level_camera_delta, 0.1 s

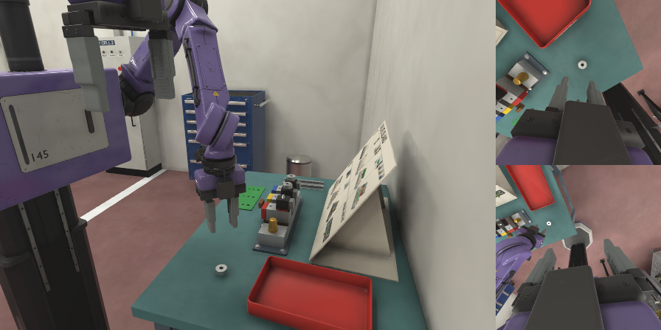R -139 44 369, 0 100 0, -47 0 -88, 94. L -61 341 559, 0 100 0, -93 0 -38, 38. Base. Camera 468, -1 35 94, 100 2 0

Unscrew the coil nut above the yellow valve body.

R500500500500500500500 L521470525500554500500 B500500500
